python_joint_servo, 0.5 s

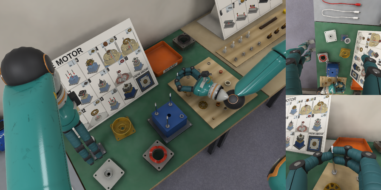R joints 70 59 -95 106 142 69 35, 607 -212 59, 99 9 -5, 9 -100 1, 0, tips 0 -9 130, 12 7 131, -12 7 131. L joints 118 54 -83 61 -72 101 20, 582 226 297, -1 0 -100, 97 -23 -1, 126, tips 0 75 145, 12 -74 147, -12 -74 147. Torso joints 461. Base. Camera 277 262 778, 44 -36 -82, -75 -65 -11
right.servo_j([1.223, 1.030, -1.661, 1.842, 2.480, 1.209, 0.612])
right.gripper.move(0.000)
right.move_thumb(0.000, -0.009, 0.130)
right.move_index(0.012, 0.007, 0.131)
right.move_middle(-0.012, 0.007, 0.131)
left.servo_j([2.056, 0.951, -1.450, 1.067, -1.262, 1.763, 0.341])
left.gripper.move(0.126)
left.move_thumb(0.000, 0.075, 0.145)
left.move_index(0.012, -0.074, 0.147)
left.move_middle(-0.012, -0.074, 0.147)
torso.move(0.461)
base.move(0.000, 0.000, 0.000)

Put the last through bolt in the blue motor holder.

right.servo_j([1.330, 1.163, -1.656, 2.051, 2.562, 1.177, 0.538])
right.move_thumb(0.000, -0.001, 0.125)
right.move_index(0.012, 0.001, 0.127)
right.move_middle(-0.012, 0.001, 0.127)
left.servo_j([2.054, 0.950, -1.451, 1.067, -1.262, 1.762, 0.341])
